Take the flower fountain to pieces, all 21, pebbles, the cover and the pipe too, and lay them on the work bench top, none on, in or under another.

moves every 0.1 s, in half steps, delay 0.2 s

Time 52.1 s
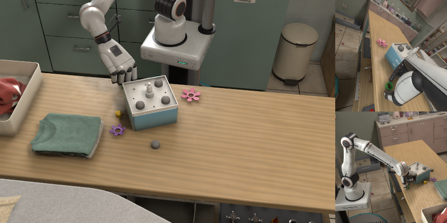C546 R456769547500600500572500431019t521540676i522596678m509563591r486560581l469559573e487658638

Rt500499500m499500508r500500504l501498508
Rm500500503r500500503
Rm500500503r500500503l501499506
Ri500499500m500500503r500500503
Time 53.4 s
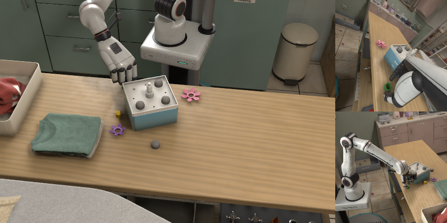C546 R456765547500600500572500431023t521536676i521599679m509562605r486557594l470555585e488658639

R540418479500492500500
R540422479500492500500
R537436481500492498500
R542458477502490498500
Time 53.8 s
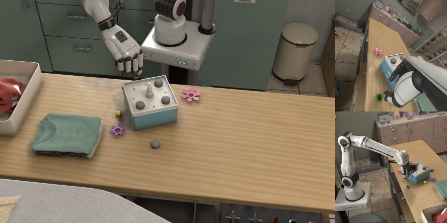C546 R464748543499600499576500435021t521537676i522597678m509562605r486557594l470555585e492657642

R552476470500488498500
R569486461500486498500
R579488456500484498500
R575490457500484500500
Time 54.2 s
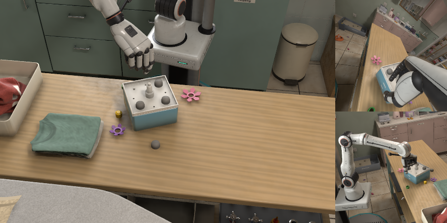C546 R474740537500600500581500442021t521537676i522596678m509562605r486557594l470555585e493656642

R567492463498484500500
R544496477498490498500
R519496491
R502498500
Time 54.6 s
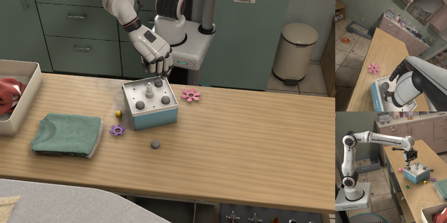C546 R490739528499600501588501452021t521537676i522596678m509562605r486557594l470555585e494658636

hold
hold
hold
hold
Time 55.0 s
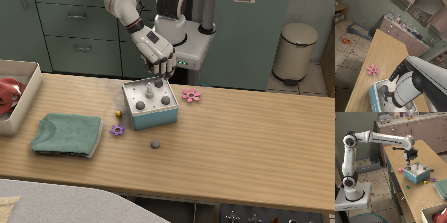C546 R491739528500600501588500452021t521537676i522596678m509562605r486557594l470555585e494658635

hold
R498522502
R498544502t500502500
R498548502t500504500i499497500
R500532502
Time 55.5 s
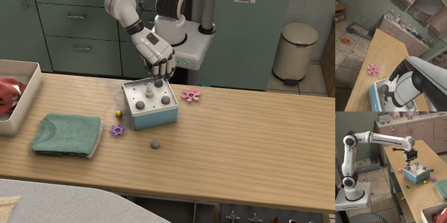C546 R491742528500600500588500452021t521537676i522596678m509562605r486557594l470555585e494658635

R500516502t500504500i500497500
R500506502t500499500i500496500
hold
Ri500496500
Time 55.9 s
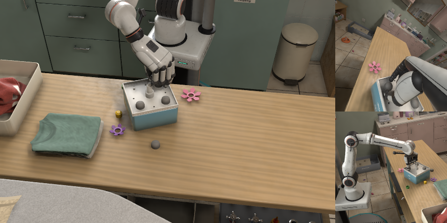C546 R491748527500600500588500452017t522540677i521594678m509562605r486557594l470555585e493658633

Ri500495500
R498506504
Ri501494500
Ri501493500
Ri501492499
Ri501491499
Ri500496499
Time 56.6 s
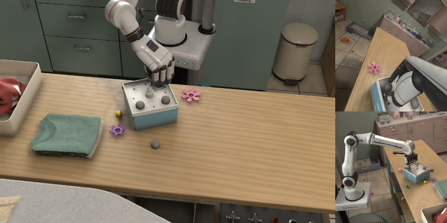C546 R491747527501600500588499452016t521538677i522590679m509562605r486557594l470555585e493658633

R496506504498500498500t501511497i502487496m500500498r500500498l500500498
R494504506495500492500t502522494i504477492m500499495r500500496l501500496
R492500505493500485500t502528492i505471489r500500496
R494498506491500483500m500500495r500500496l501501496
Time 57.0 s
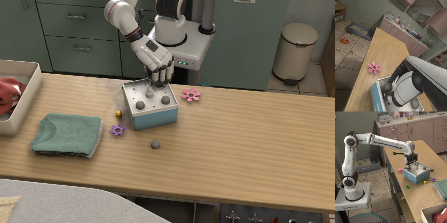C546 R491747527503600498588497452013t522540676i522587679m509562605r486557592l470555584e493658633

R494498506489500481500t502525493m500500495r500500496l501501496
R494500506489500481500r500500496
R498500504m500500496r500501496l500501497
R502498500504500504500m500500496r500501496l500501497
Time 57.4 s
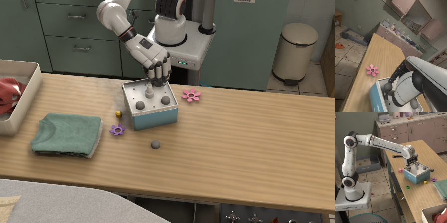C546 R490746528515598491586483453012t521541676i522586678m509562598r486557587l470556578e491658634

R504496498507498513500
R504490498507500513500t503526492m500500496r499501496l500501497
R502484500505500508500
R502476502502500504500m500501497r499502498l500501498
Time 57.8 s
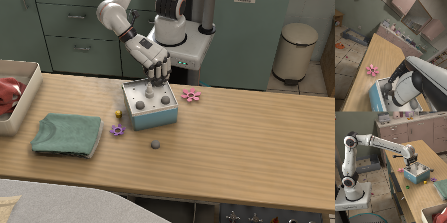C546 R490746528512599494587487453012t521541676i522586678m509562594r486558583l470557575e491658634

R500480502
Rm500502498r500502499l500501499
hold
hold
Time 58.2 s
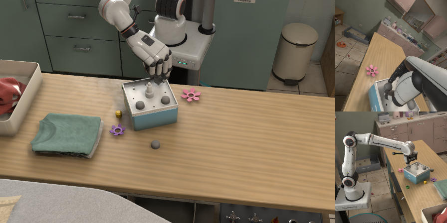C546 R491742528509599495587490452012t521541676i522586678m510563590r486560580l469559573e492658635

R498476500t503524493i504475491
R497454492t503520495i504479493
R490440471500500502500t502517496i503481494
R482444449502500502500t502515496i503483495
R477466430502500504500t502514496i502485495
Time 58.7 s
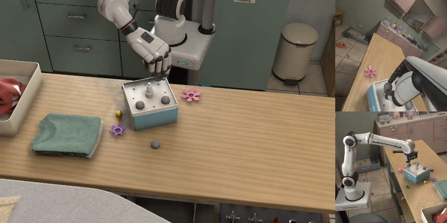C546 R490738527509599495587490452013t521541676i522586678m510564589r486561580l469559572e492658635

R474490420502500504500t502514497i502486496
R474504418502500504500t502513497i502487496
R472510418502500504500
R472524416500500504500t501512497i502488496
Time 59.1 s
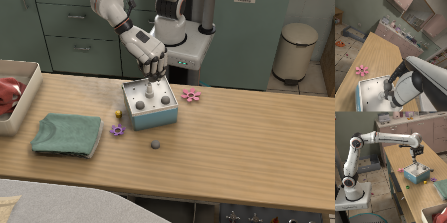C546 R486730513507600497588493453014t522540676i522586678m510564589r486561580l469559572e488663622

R468536410500500504500
R470544412500500506500
R474544420500500506500i501489497
R480552438
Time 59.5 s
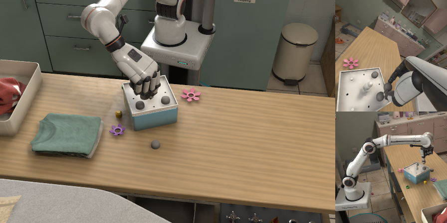C546 R479735494504600500588496453014t522540676i523586678m510564589r486561580l469559572e481676602

R487564463
R490578475498502502500
R490594475
R493588479498500502500
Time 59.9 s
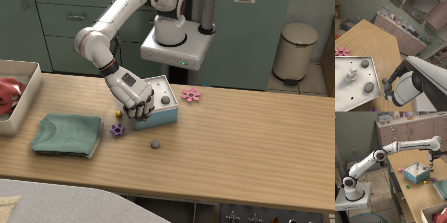C546 R475746481502600501588499453014t522540676i522586679m510564589r486561580l469559572e477691588

R495568488
R496546494
R498534498t501509498i502491497
R498518500t500503499i500496499
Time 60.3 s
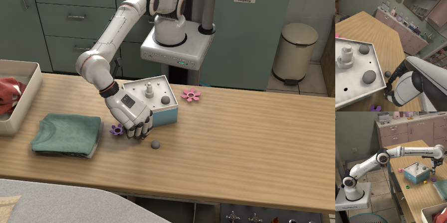C546 R473764476501600501588500452014t522540676i522586679m510564589r486561580l469559572e476698584

R500506502t500499500i500501500
Rt500499500
Rt500499500i500502500
Rt500498500i499503500
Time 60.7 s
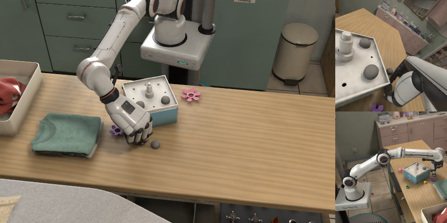C546 R473769475500600500588500452016t522538676i522587678m510564589r486561580l469559572e476699584

Rt500495500i499507500m500499502r500499501l500499501
Rt500493500i499513500m500497505r500500505l501498505
Rt500496500i499514500m500499505r500498505l501498504
Rt500499500i500511499m499499510r500498510l501498507
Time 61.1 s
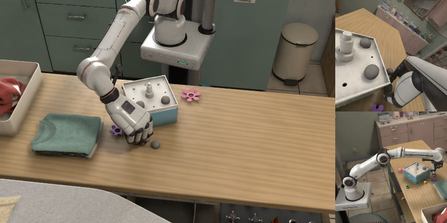C546 R473769475500600500588500452021t521535676i522591678m510563590r486560580l468559573e476698584

Rt500503500m499500509l500499505
Rm499500509r500499506l500500504
Rt500502500i500503500r500499504l501499505
Rt500505499i500497500m500500502r500500501l501499503
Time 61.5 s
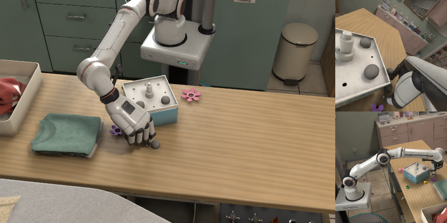C546 R473769475500600500588500452029t521533677i521604677m509561601r486558591l469556581e476698584

Rt501509499i501491500m500500496r500501497l501500498
Rt501511498i501489499r500500496l501501496
R500494502i501491499m500500495r500500496
R500476502t500505499i500493499m500500496r500500496l501501497
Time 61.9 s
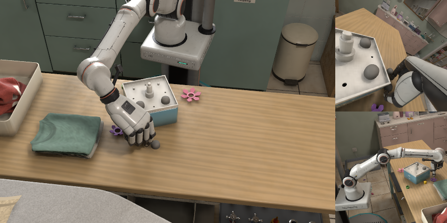C546 R473769475500600500588500452020t522540676i522600677m509562602r486558591l470556582e476698584

R500450504t499491502i499503502m500500503r500500503l500500503
R499424510m500500503r500500503l500499502
R501412516t499493502i499503501m500501507r499500506l500499505
R501408520i500498500m500500503
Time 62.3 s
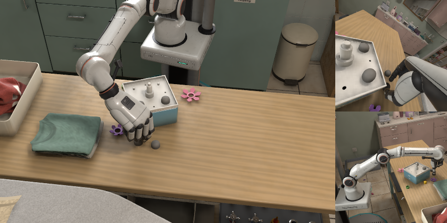C546 R473762476500600500588500452017t522541676i522596678m509561600r486557590l470556581e476698584

R503416520m500500503r500500502
R502438522m500500502
R502464528i499499500
R505480546m500501501
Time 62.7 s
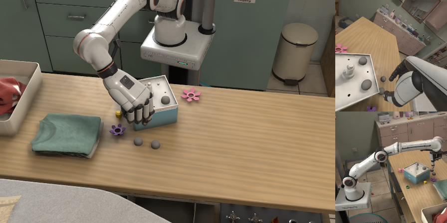C546 R473744479500600499588500452021t521537677i522596678m509561604r486557594l470556584e476693587

R507486567
R507486577
R507486577
R504490554
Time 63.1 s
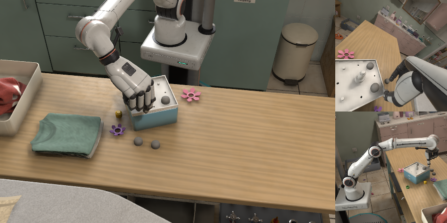C546 R474740490500600500588500452021t521537677i521596678m509562605r486557594l470556584e479682596

R502496524
hold
hold
hold
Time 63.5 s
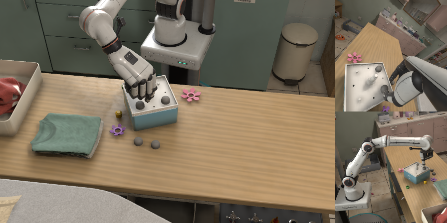C546 R475739499500600499588500452021t521537677i521596678m509562605r486557594l470556584e482672607

hold
hold
R500520502
R502542504t500504500i500496500
R502546504t500507500i500493500
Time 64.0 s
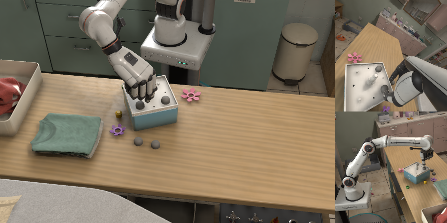C546 R475739499500600500588500452021t521537677i521596678m509562605r486557594l470556584e481673606

R500532504
R500518502t500506500i501493500
R500506502t500500499i500496500
Rt500511497i501489497m500500498r500500499l500500499
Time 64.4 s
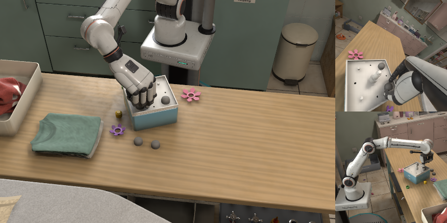C546 R475747499500600501588500452013t521542677i522591679m509562605r486557594l470556584e481673606

R498506502t502522493i503480493m500499495r500500496l501500496
R498506502t503530490i505473489
Ri504474490m500500495r500500496l501501496
Rt502529491m500500495r500500496l501501496
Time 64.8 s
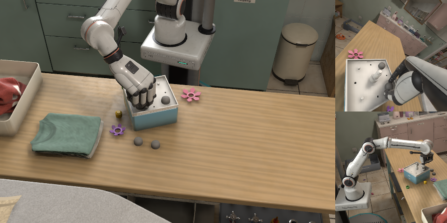C546 R476748499501600500588499452011t522543677i522588678m509562602r486557591l470556582e481673606

Rt502528491i504474491r500500496
Rm500500496r500501496l500501497
Rm500500496r499501496l500501497
hold
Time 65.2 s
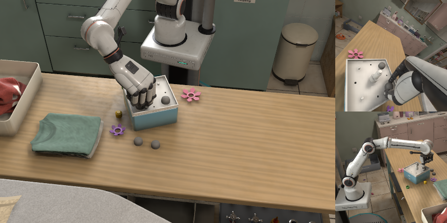C546 R476748499500600500588500452010t522543677i522587678m509562597r486557586l470557577e481673606

R498504504496498494500t502529491m500500496r499501496l500501497
R496502504493498487500
R494502506491500483500t502528491m500501497r500502498l500501498
R494500504489502481500
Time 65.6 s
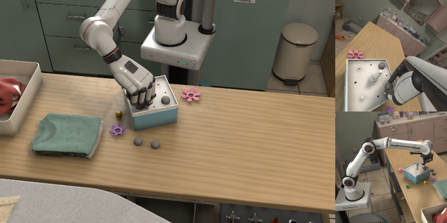C546 R475747499503600498588496453010t522544676i522588678m509562592r486558582l469558574e481673606

R494500504489500479500m500502498r500502499
R496500506489500481500
R500500502496500494500
R504498500503500508500
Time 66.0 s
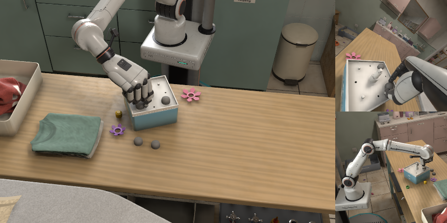C546 R475747499516598492587482454010t522545676i522588678m510564590r486560580l469559573e478673607

R506494498507500513500
R504486500507500513500
R502480500
R502478502
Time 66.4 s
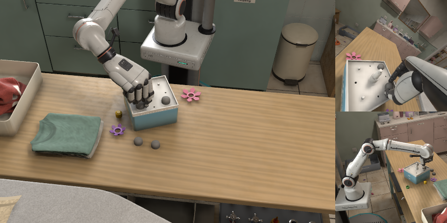C546 R475746499511599494587487453010t521545676i522588678m510564589r486560580l469559573e479673607

R500484502t502523493i504475491r499501499
Rt502516495i503482494m500500499r499501498l500501499
Rt501511497i502487496
Rr500501499
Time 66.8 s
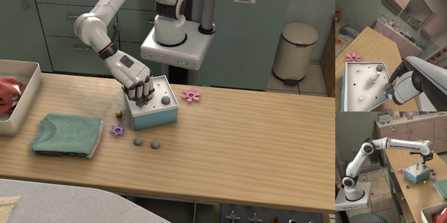C546 R475743499509599495588490453010t521545676i522588678m510564589r486561580l469559572e480673607

R500494502t501511498i502489497
R502476502500502500500t501510498i501491497
R508458503500504500500t501509498i501492498m500500501
R522452502500510502500t501508498i501493498
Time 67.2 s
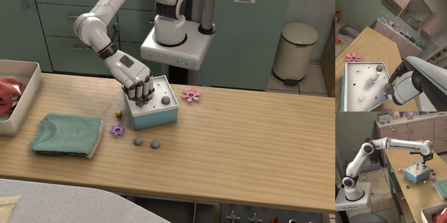C546 R475742499509599495588490453012t521543677i522588678m510564588r486561579l468560572e480673607

R536464501502518502500r500500501l501499501
R550480500502526502500
R558498500502530502500t501509498i501492498
R568508499502534504500t501510498i501491498
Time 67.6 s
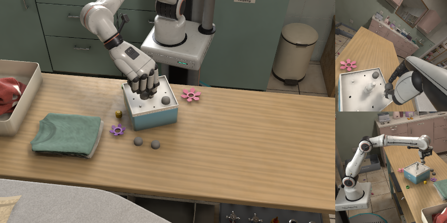C546 R481734499508600496582491444012t521543677i522588678m510564589r486561579l469560572e483669611

R570512499502536504500t501511497i501490497
R576512499502538504500i502489497r500500499
R574514499502538504500t502512497i502487496
R574514497502538504500
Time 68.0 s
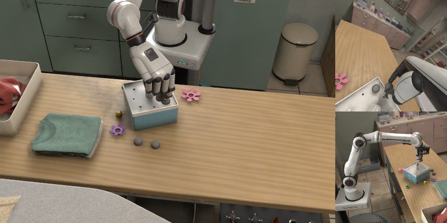C546 R495736498505600497565495424012t521544677i522589678m510564589r486561580l469559572e491663620

R570514497502536504500i501488497
R560514498500530504500t501512497
R546518501498522504500
R528534502498514502500
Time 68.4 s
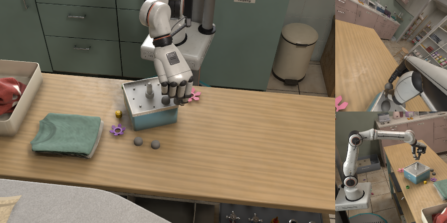C546 R511740497502600500542499409012t522544677i522588678m510564589r486561579l469559572e498660627

R516554501500508500500
R510580501500506500500
R512592503500506500500
R510582505
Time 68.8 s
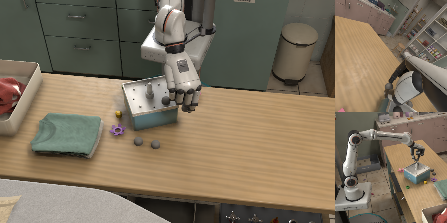C546 R517749497500600500533500405012t522544677i522588678m510564589r486561579l469559572e501660627

R508564503498504500500
R504544502
R502530502t500509498i501491498
R500514504t500503499i500497499
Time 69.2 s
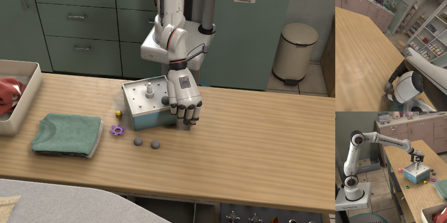C546 R519766497500600500529500404012t522544677i522588678m510564589r486561579l469559572e502661623

Rt500499500i500501500
Rt500499500i500502500
Rt501499500i500502500
Rt500498500i499502500
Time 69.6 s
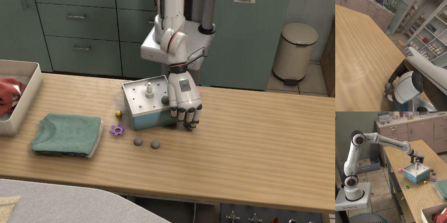C546 R519769497500600500529500404014t522542677i522589678m510564589r486561579l469559572e502662622

Rt500495500i499506500m500499502r500499502l500499502
Rt500493500i500508500m499501505r500497505
R500500504500502500500t500495500m499500507r500497510l501497507
Rm500496508r500498508l501499504
Ri500501500m500498509r500499506l501498508
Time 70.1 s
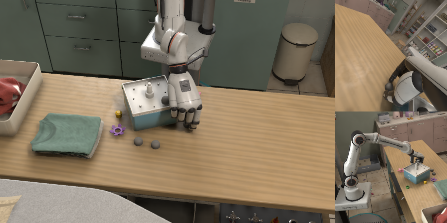C546 R519769497500600500529500404022t522537677i521596678m509564591r486560581l468558574e502662621

R498500502r500500504l501499506
Rm500502505
Rm500500503r500500503
Rm500500503r500499502
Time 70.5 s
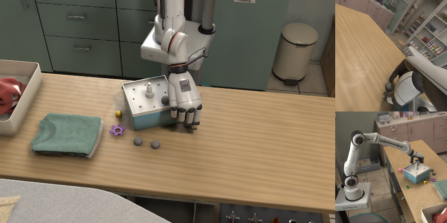C546 R519769497500600500528500404024t522534677i522598678m509562602r486558590l469556582e502662622

hold
Ri499500500
R500496502
R500474502
R496446502500502500500
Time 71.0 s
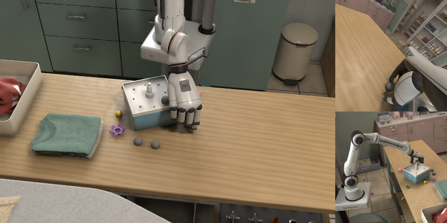C546 R519769497500600500528500404024t522534677i521598678m509562605r486557593l470555584e502662622

R485422507500512500500
R477414512500522500500t500502500i500499500
R471410514500528500500t500505499i501495499m500500499r500500499
R469416514500532502500t499502500i500498500m499500500r500500501
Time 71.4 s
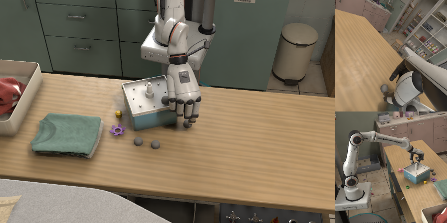C546 R517757498500600500523500403025t522534677i521598678m509562605r486557593l470555584e502660626

R467438516502534502500t500501500l500500501
R467464516502534502500t500499500m500500501r500500501
R465482516502534502500
R465486516500536502500
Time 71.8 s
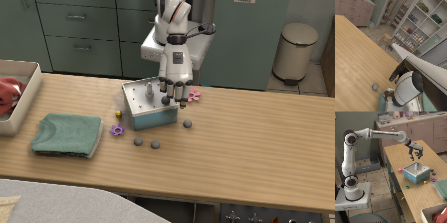C546 R511742500501600500499500400021t521537677i522597678m509562605r486557594l469555585e502658635

R463490517500538502500
R463492517502538502500
R463492517502538502500
R467492516502536502500
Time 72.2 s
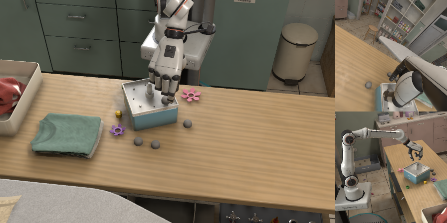C546 R503740503501600499472500404021t521537676i521597678m509562605r486557594l469555585e502657639

R479494511502522502500
hold
hold
hold
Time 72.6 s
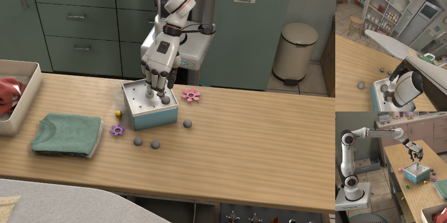C546 R497738506501600500452500412021t521537676i521597678m509562605r486557594l469555585e502656640

hold
hold
hold
R498522502
R500544500500498500500t500502500i500496500
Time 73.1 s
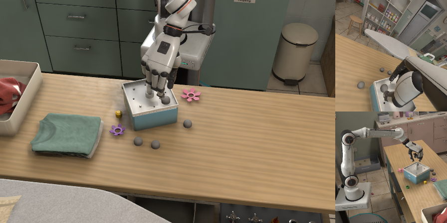C546 R498738506500600500453500412021t521537676i521597678m509562605r486557594l469555585e502657639

R500548500t500505500i500494500
R498532502i500494500
R498516504t500504500i500494500
Rt500504500i500498500
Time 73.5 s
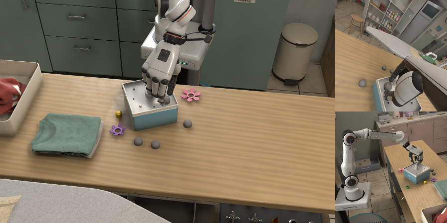C546 R498747505500600501453501412016t521540676i522593678m509562605r486557594l469555585e502657637

R500504504t500503499i500495498
R500506504t501513496i502485495m500500496r500500496l501501497
Rt502522493i504475492l501501496
Rt502526492i504473491m500500495r500500496
